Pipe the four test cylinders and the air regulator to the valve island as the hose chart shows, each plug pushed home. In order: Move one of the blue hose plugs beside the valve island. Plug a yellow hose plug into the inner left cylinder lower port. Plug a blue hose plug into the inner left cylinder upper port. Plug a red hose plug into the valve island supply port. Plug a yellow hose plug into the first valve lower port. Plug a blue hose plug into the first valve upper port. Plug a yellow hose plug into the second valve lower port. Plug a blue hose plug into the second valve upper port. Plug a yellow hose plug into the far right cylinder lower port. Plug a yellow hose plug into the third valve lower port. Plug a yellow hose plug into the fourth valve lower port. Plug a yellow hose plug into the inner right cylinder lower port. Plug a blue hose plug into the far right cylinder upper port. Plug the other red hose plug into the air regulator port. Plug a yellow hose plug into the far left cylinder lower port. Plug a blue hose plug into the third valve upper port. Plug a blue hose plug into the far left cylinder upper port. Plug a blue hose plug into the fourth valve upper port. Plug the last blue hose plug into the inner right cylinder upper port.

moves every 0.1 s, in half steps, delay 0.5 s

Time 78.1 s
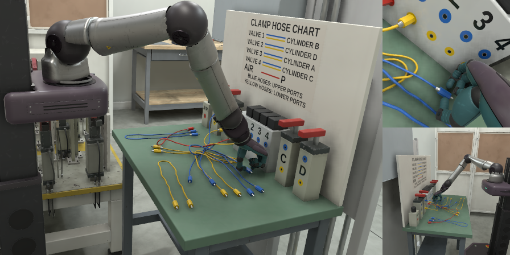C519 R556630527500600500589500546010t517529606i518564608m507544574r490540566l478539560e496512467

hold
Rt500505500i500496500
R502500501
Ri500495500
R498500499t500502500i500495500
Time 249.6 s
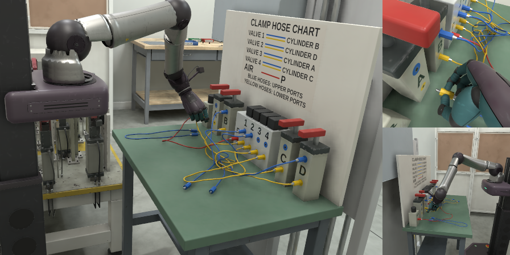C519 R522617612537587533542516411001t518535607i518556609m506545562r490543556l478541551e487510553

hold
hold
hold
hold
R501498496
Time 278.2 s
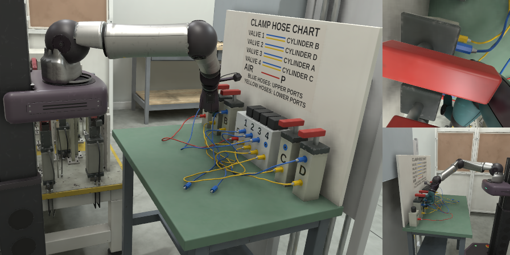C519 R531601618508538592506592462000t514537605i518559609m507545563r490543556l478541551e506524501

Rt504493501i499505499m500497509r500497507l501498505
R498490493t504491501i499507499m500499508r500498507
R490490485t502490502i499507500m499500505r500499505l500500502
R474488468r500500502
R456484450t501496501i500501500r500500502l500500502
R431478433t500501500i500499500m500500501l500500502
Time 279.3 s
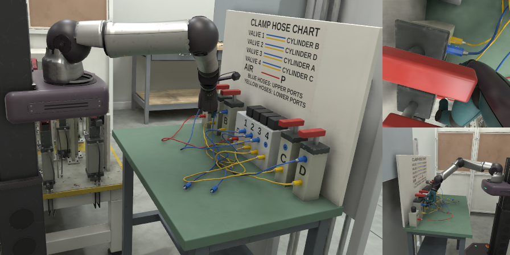C519 R527598612509537592506592462014t518526607i517567608m506544574r490540565l479539558e505518494

R487512389433540481500
R494512395422548480500
R495510397416552483500
R497508398412556488500e495484623
R497508398412558494500
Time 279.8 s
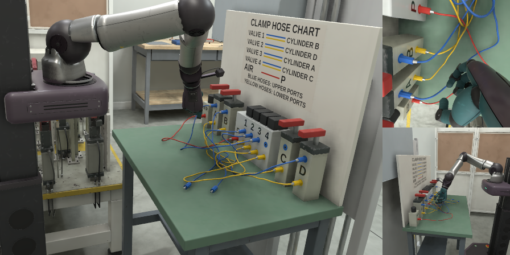C519 R513596594515544588507589454012t518528607i517566608m506543574r490540566l478539559e500505485

R495510399415562499500
R494512401421568507500
R494512401430576512500
R494514401451586513500
R495514399472594511500
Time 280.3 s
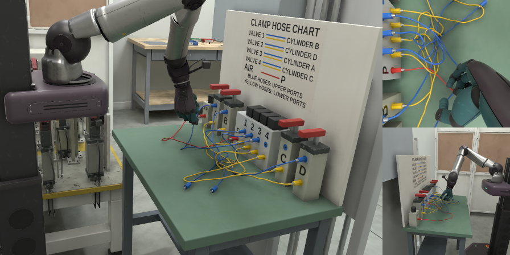C519 R513601568545580540491549413012t518528607i517566608m506544574r490540566l478539559e497492507

R497514398488600507500
R500514396495604505500e521534410
R499514398499604502500
R501516399499604502500
R500516396500604500500
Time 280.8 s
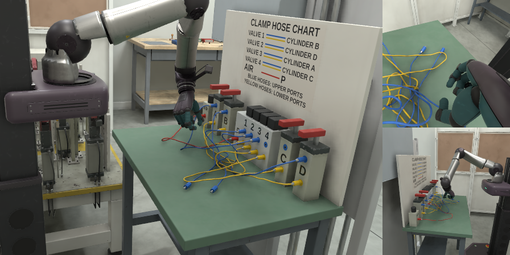C519 R512604547545587481450507414012t518528607i517566608m506544574r490540566l478539559e499500518

R500518396500602500500
R501520399500600500500
R500526402502594501500
R501536421502580501500
R500544442500562500500
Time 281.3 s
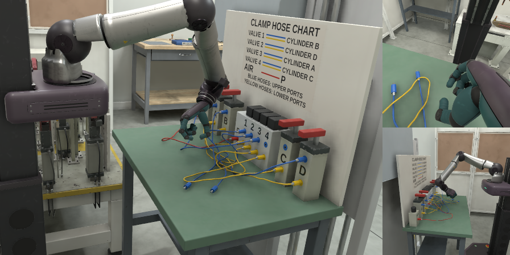C519 R511607524513587452403500475012t518528607i517566608m506544574r490540566l478539559e502507496

R499540466500540500500
R498532485500522500500
R497518495
hold
hold
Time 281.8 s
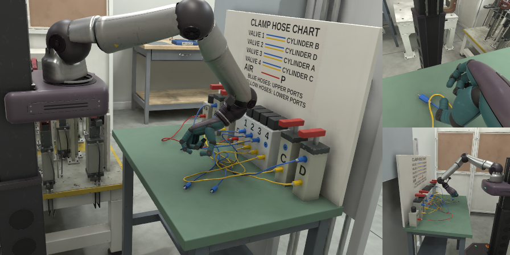C519 R510612505481587455408500539012t518528607i517566608m506544574r490540566l478539559e499511475

hold
hold
hold
hold
R497498503
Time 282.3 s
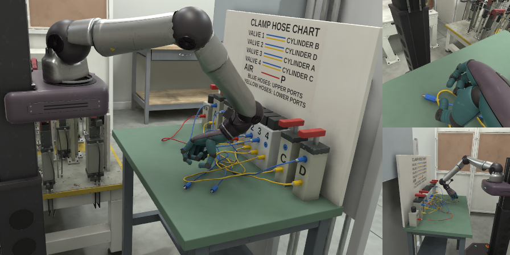C519 R510618502474587458414500551012t518528607i517566608m506544574r490540566l478539559e499514472

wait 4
R497504497
R494510492
R489518487
R484526481
R482532476
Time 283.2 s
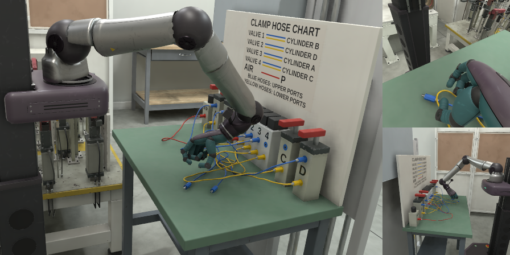C519 R510618502475587458414500551012t518528607i517566608m506544574r490540566l478539559e499514472

R480536474
R480538474
R482538476500498500500
R486538482
R491536489
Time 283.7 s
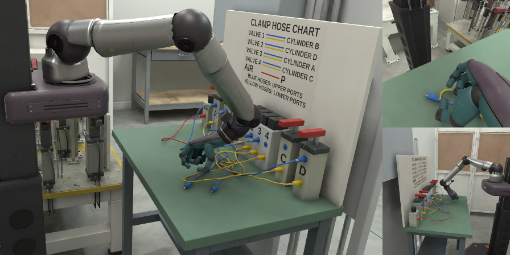C519 R508622500475587458414500551012t518528607i517566608m506544574r490540566l478539559e499516471

R495528495
R496518499
R498510499
hold
hold
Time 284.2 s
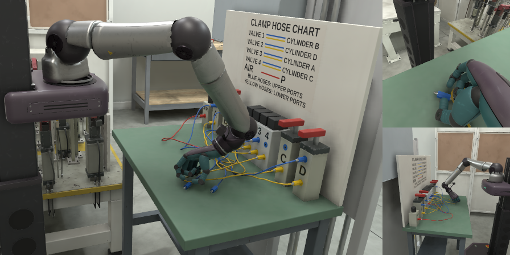C519 R505629495475587457414500551012t518528607i517566608m506544574r490540566l478539559e499520469

hold
hold
Rt500504500i501495500
hold
Ri501495500
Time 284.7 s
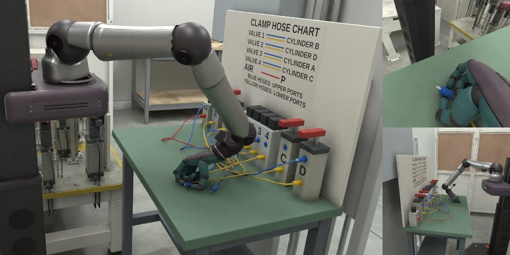C519 R505632495475587457414500550012t518528607i517566608m506544574r490540566l478539559e499523469

Rt499502500i500495500
Rt499502500i500495500
Rt499502500i500495500
Rt500505497i501493496m500500499r500500499
Rt502517490i504484489m500500497r500500497l501500498
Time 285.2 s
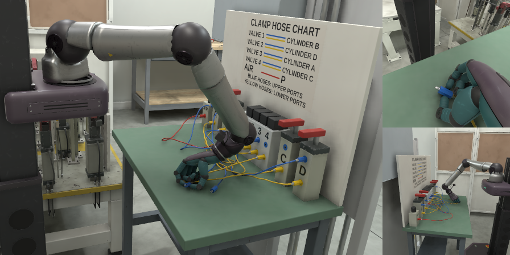C519 R505632495475587457414500550006t518531607i518562608m506544574r490540566l478539559e499523469

Rt504526482i506476481
Rt503522487i505480486m500500497r500500497l501501497
Rt502517491i503484490m500500497r500500497
R498492501t501512495i502488494m500500497r500500497l501500498
R498484501501498498500t501512494m500500497r500500497l500500498
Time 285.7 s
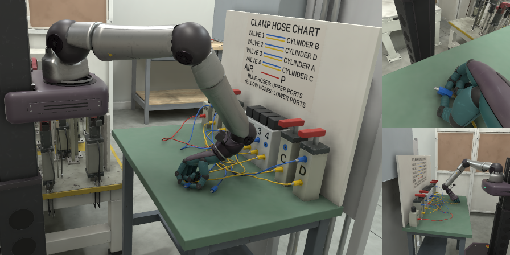C519 R505632495475587457414500550002t517534606i519557607m506544573r490540565l479539559e499523469

R498468501501488498500i501487492m500500497r500500497l500500498
R499456502500476500500
R507446506500458500500t503513493m500500497r500501497l500501498
R516440511500442500500
R526442518500428500500e511458557
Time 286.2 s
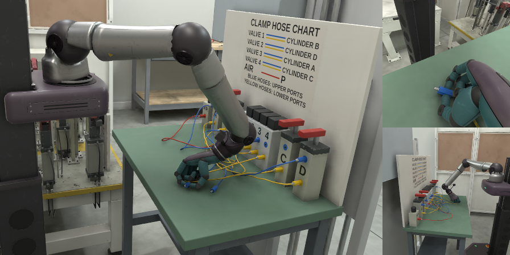C519 R505631495475587457414500550001t517535606i522556608m506544568r490540561l479540555e499522469

R535448522498420499500t503515492i502485491m500501498r499501499l500501499e511464563
R542456526498416499500l500501499e510468567
R548462528498414499500t502514493i502486492r499501499l500501499
R550466529499412502500t502513493r500502499
R552470529500412500500
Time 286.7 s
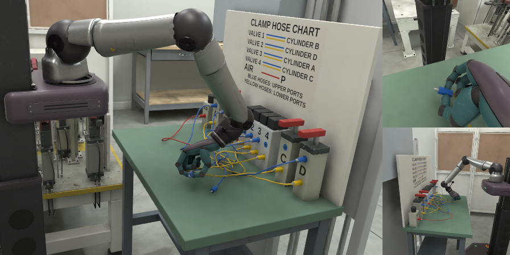C519 R508621496489587453403500522001t517535606i520557608m506544564r491541557l479541552e500513475

R554472530500412500500
R554474530498412499500
R556474530498412499500
R557476528500412500500t502515493i503485491
R557476528500412500500
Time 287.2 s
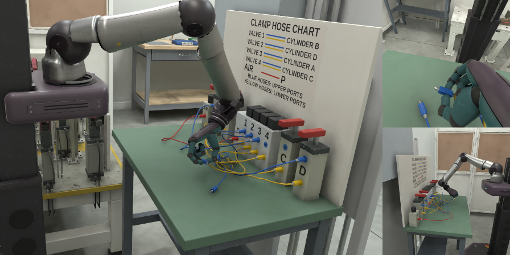C519 R517614501515587454405500469001t517534606i518557608m506545563r490542556l478542551e501508486

R557478528502414499500t502513494i503486492
R558480529512416495500t502515493i503485491e479454480
R558482529524418494500t503517490i504482488e472452453
R558482529538424496500t503520488i504480486e465452424
R558486529548428501500t504523486i505478484e460460404
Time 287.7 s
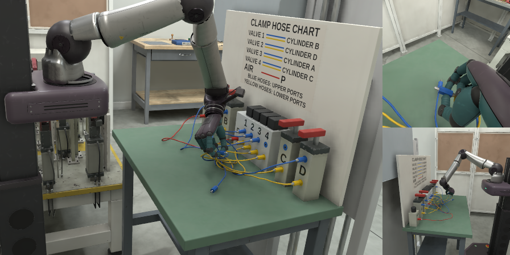C519 R531609508541587473446500416001t517535606i519557608m506545563r490543556l478542551e499499495

R558490531557434505500t504525484i506476482
R557496535559438510500t505527482i506474479
R558502539556446514500
R557508541550456514500
R551516541539468511500
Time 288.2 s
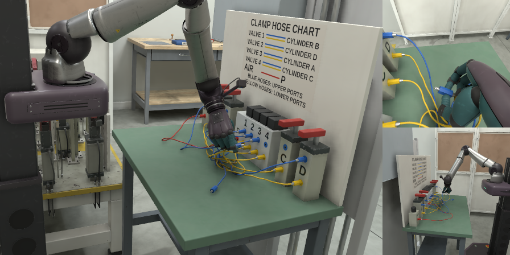C519 R543606515548587509494514401001t517535605i519556608m506545563r490543556l478542551e495491490

R541522538527478508500
R527520530515488504500
R517514521t505524484i506475481
R507508510t504520488i505478485m500501499r500501499l500500499
Rt503516491i504482488m500501498r500501498l500501498
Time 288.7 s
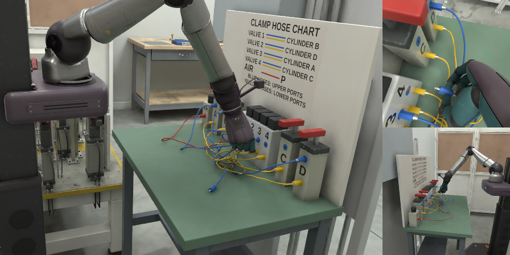C519 R555607525527577558529551419000t517536605i519557608m506545563r490543556l478542551e490493469

Rt502513494i503486492
Rr499500500l501500500
Ri503485491m500499501l500499501
hold
R498498501
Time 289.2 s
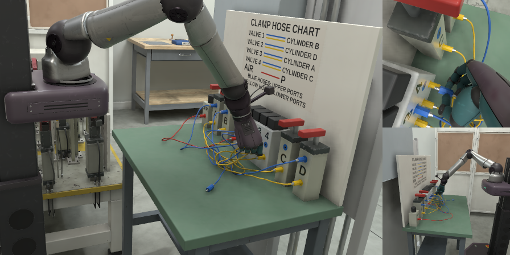C519 R559610530522573564532557424001t517535605i518557608m506546562r490544555l478543550e492499467

hold
hold
hold
hold
hold
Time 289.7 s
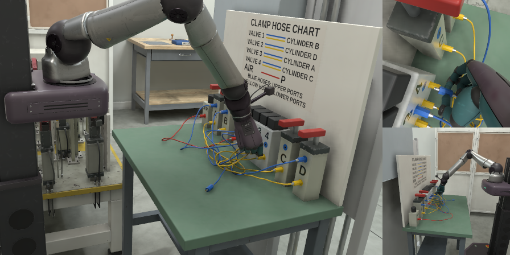C519 R559610529522573564532557424001t516535606i519557609m506545562r489543555l477542550e492499467

R501502502
R507506506t502511495i502488493r500500501
R509510511t502509496i501489494
R511510511t502508497i502491495
R509508511t502507497i502491495m500500501
R510504507i502492496
R511500505502500499500t501506498
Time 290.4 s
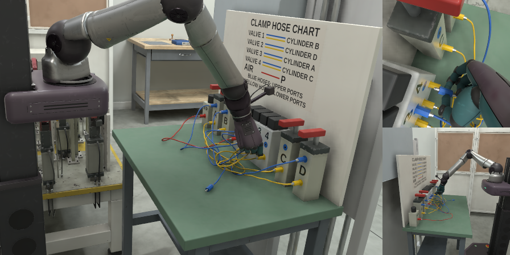C519 R559610530522573564532557424001t516535606i519557609m506545562r489544555l477542550e492499468

R511498505i501493496
R509498505t501505498
R507498504500500500500l501500501
R503494503i500493496
R501490502
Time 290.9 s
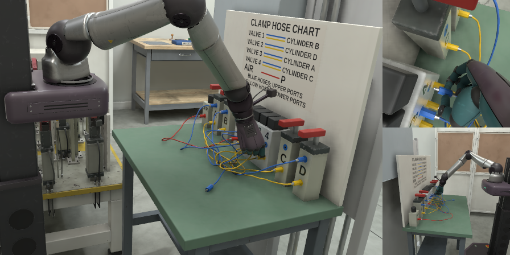C519 R561612532522573564532557424002t517534606i519557609m506545563r489543556l477542550e494502469

R500486500t502507497i501492495
R500486500i502491495
R500484500t502508496
R502484501t502509496i502490494
Rt502510495i502489493
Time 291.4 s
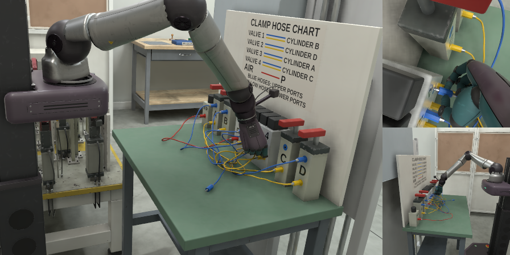C519 R563612532522573565532558425002t516534606i519557609m506545563r489543556l478542551e495503470

hold
R501496502
R501498502
hold
hold
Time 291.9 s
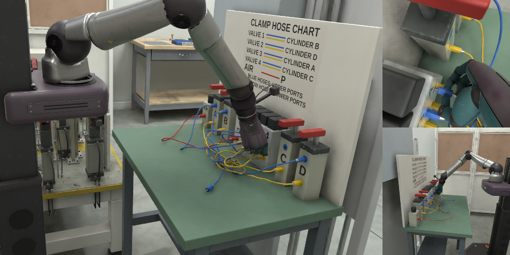C519 R563610532522573565532558425002t517534606i518557609m506545563r489543556l478542551e494502469

hold
R500494506497510503500t502512495i503486492
R502492509495520509500t503520488i505479485m500500501r500499501l501499501
R506492510495520509500t505527482i507473478
R507492510t505527481
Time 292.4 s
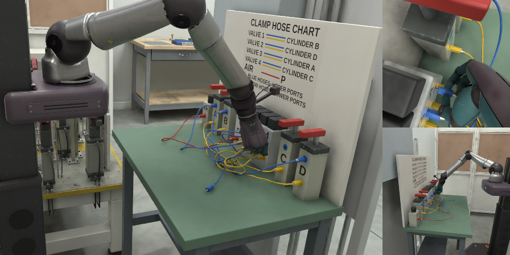C519 R563610532522573565532558425001t517535606i518557609m506545563r489543556l478542551e494502469

R512492510499506502500t505526482r500500499l500501499
R516490509m500500499
R520490510
R522490512
R523490513
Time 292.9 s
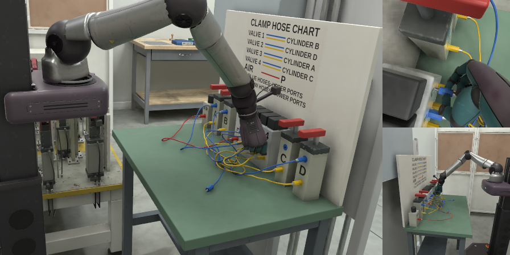C519 R564610533524575561523557421000t516536605i518557609m506545564r489543557l478541552e495502472

R525490513
hold
Rt507523485i507471476
hold
hold
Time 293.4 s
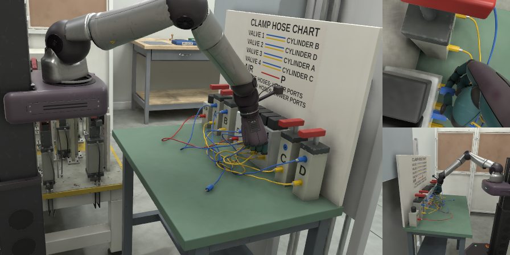C519 R565610533524576561520557421000t514538604i518558609m506545563r490543556l478542551e496503473

R508490500t508520488i507472478
R501490498t506511495i504482486m500500502r500499502l501498502
R499490498t505497503i501498495m500499508r500499504l501498506
R499488498t503489504i499506497m500499507r500498506
R495488495t503488504i499506497m500499506l500499504
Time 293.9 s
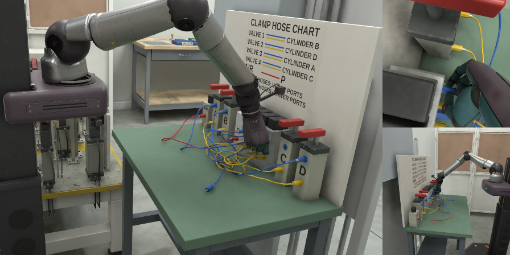C519 R566610535524576561520557421000t513540602i518559610m506545563r490543556l478542551e497504474

R486486490t501490502i499505498m500500504r500499504
R469480477t500497500m500500507r500500505l500500502
R454470462i500501500m500500507
R430460447498502499500t500502500i500499501m500500502l501500502
R411458440496504499500t500501500e443430457
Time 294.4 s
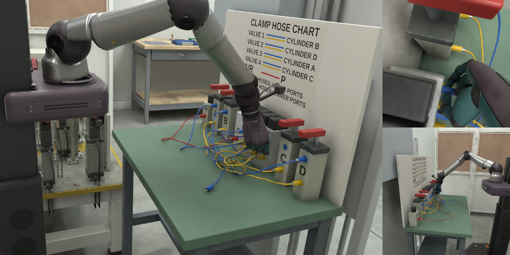C519 R566610534525575561521557421002t517536605i518562609m506544568r490541560l478540556e496503474

R403470440487512496500
R405486445476520495500i500499500m500500499r500499500
R423500458460534493500m500500499
R442504469446548493500
R460504480437560495500
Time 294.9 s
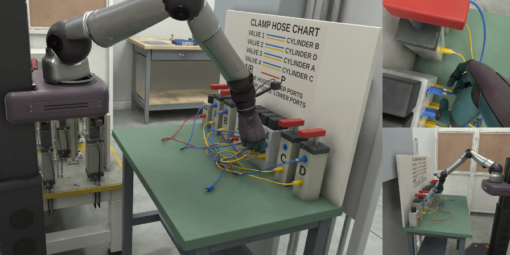C519 R560605529525575561521557421012t517528606i517567607m506543577r490541566l478540559e492496469

R471502486432570498500
R474502489439580504500e558558620
R474502489450588509500
R472504488468594510500
R474506489483600508500
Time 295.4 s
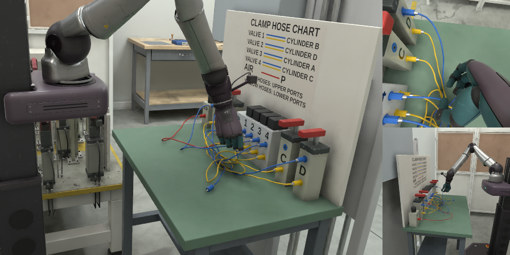C519 R543603518536584541508541409011t517528607i517566608m506544574r490540566l479539559e486484475

R474508489493602504500
R477508487497602503500
R478508488499602502500
R479506486501602502500
R480506484502602501500
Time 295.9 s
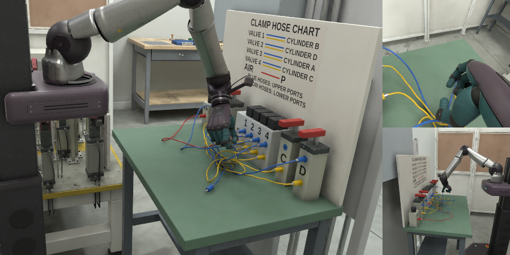C519 R538604512538591481450503414011t517528607i517566608m506544574r490540566l479539559e498495497

R480508484502602501500
R480508482500602500500
R481510480500600500500
R473514472502590501500
R465524461502578501500e483524406
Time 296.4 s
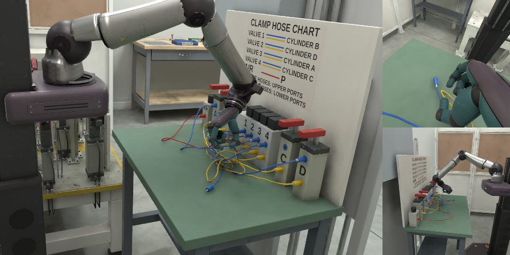C519 R532605509514591460405500469011t517528607i517566608m506544574r490540566l479539559e502505494

R465542447502558501500e481538403
R472560438500538500500e485550419
R482572445500520500500
R492576462
R495562480
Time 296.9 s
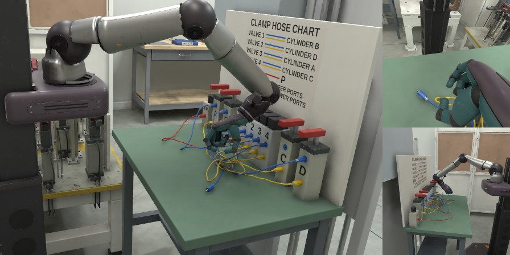C519 R528607505487591460405501531011t517528607i517566608m506544574r490540566l479539559e501510484

R498542491
R499522498
hold
hold
hold
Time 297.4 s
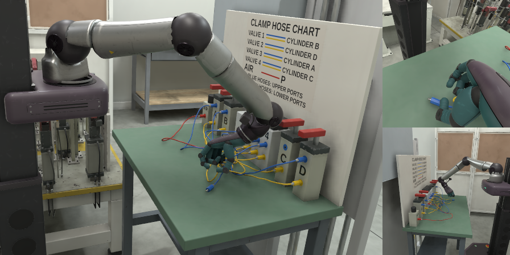C519 R523621495476591465417500556011t517528607i517566608m506544574r490540566l479539559e499521470

hold
R496502499502500499500
R495508496503502497500
R491516493505502495500
R490526491507502496500
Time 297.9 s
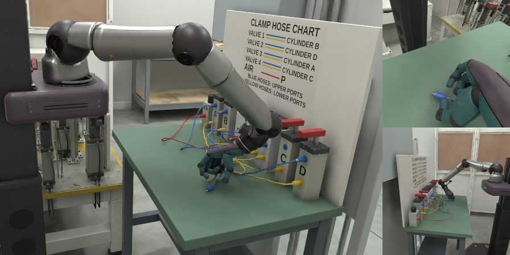C519 R523625494477591465417500556011t517528607i517566608m506544574r490540566l479539559e499523470

R491530493507502496500
R493530496
R496524499
R496516499
hold
hold
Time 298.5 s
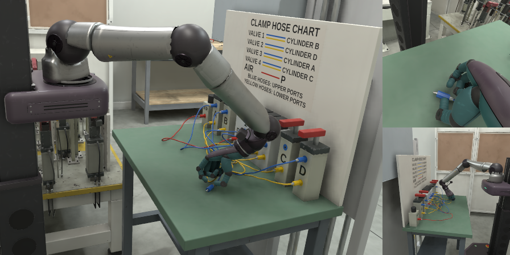C519 R522629493478592469418500557011t517528607i517566608m506544574r490540566l479539559e498525468

hold
hold
Rt500505500i501495500
hold
Ri500495500
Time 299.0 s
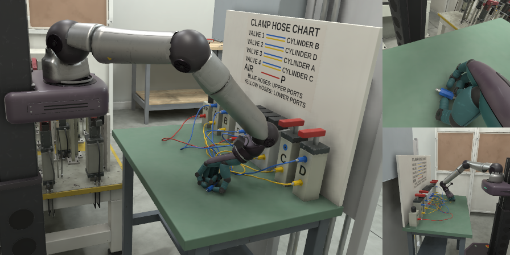C519 R521632493479593470418500557011t517528607i517566608m506544574r490540566l479539559e498527467

Ri500495500
Rt500501500i500495500
Rt500498499i500499499
Rt501510495i502489494m500500498r500501498l500500499
Rt503521487i505480486m500500497r500500497l500500497
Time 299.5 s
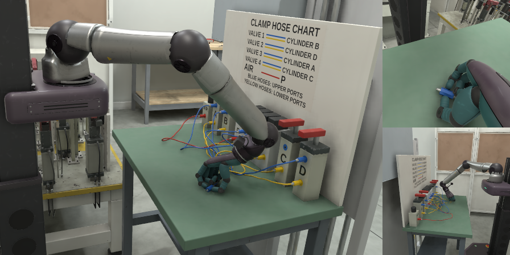C519 R521632493479593470418500557005t517532607i518561608m506544574r490540566l479539559e498527467

Rt504527482i506476481m500500497
Ri506476482m500500497r500500497l501501497
R497498497t504526483m500500497r500500497
R494496492m500500497r500500497l501501498
R487490480t504526482i506475481m500500497r500500497l500500498
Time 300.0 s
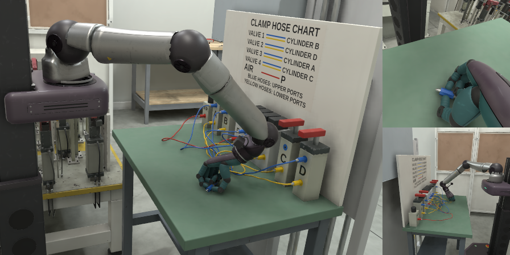C519 R521632493479593470418500557002t517534606i519557607m506543573r490540565l479539559e498527467

R480480461
R475464449500494500500m500500497r500501497l500500498
R473442447500484500500
R480428459500468500500t504526481m500500497r500501498l500501498
R498422479500450500500
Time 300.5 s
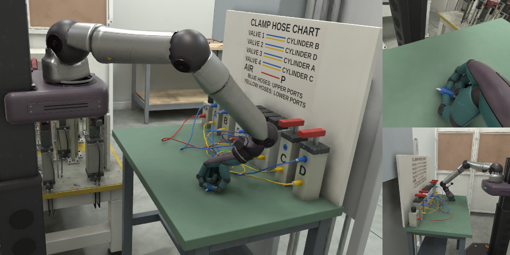C519 R521632492479593470418500557000t518536606i518557607m506544568r490540561l479540555e498527467

R513428497500434500500
R527440508500422500500i506474480m500501499r500501499l500501499
R532450511500416500500
R538458513500412500500
R542462514498410499500r499501499
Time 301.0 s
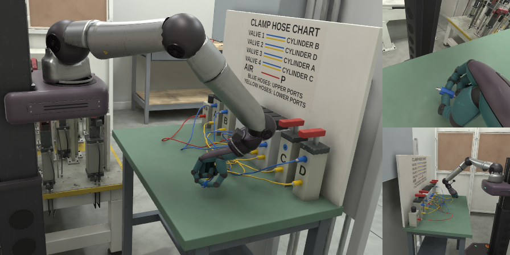C519 R517623483483593468412500548000t518536606i518557608m507544564r490541557l478541552e494518461

R544464514498410499500
R546466515498410499500
R546468513500410500500
R548470513500410500500
R549472511500410500500
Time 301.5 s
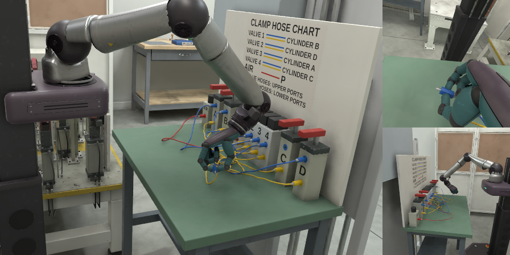C519 R525611484505593464401500488000t518536606i519558608m507545563r490542556l478542551e496506472

R548474513498410499500
R548474513498410499500
R550474514505412495500
R553476513519416493500e458454455
R553478511536424491500
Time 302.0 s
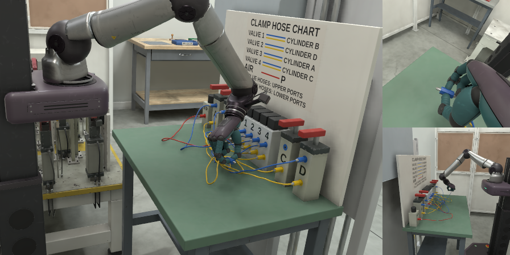C519 R535605487523593472423500436000t518536606i519557608m507545563r489542556l478542551e496499478

R553482511552432492500
R553482513566440495500
R554484515573446500500
R555486517576452503500
R556490522579456507500
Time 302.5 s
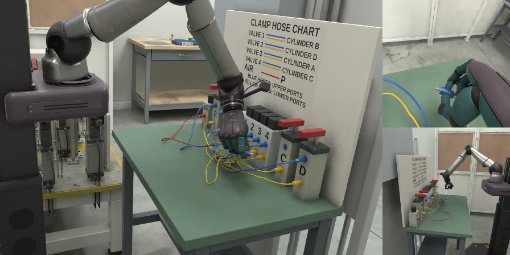C519 R546601491536593496474506404000t518536606i519557608m507545563r489542556l478542551e491490478

R557494526576460511500
R555502534571464514500
R548512538559472512500
R536520543544480512500
R524522540529486508500
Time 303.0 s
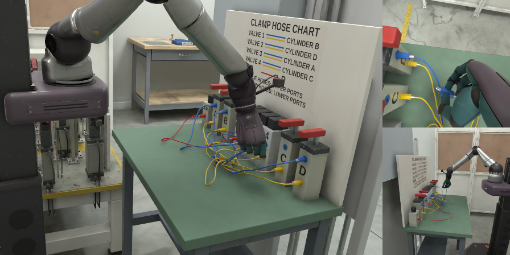C519 R558598497525580555514553417000t518536606i519557608m507545563r489542556l478542551e478493451

R516518533
R507512519
hold
R499502504
hold
